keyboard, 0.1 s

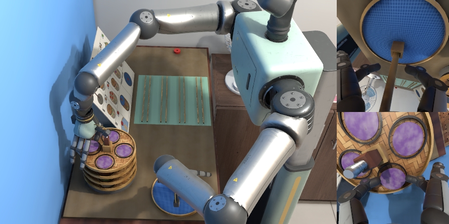R -245 1169 988, 4 100 -2, -43 0 -90, 51, tips 0 -35 133, 23 91 139, 0 34 135, -23 82 143. L 74 1254 905, 20 85 48, -98 16 11, 50, tips 0 34 131, 23 -99 132, 0 -33 132, -23 -102 129. Camera 1332, 2 71 71, 100 -2 0

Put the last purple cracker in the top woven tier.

R> r1
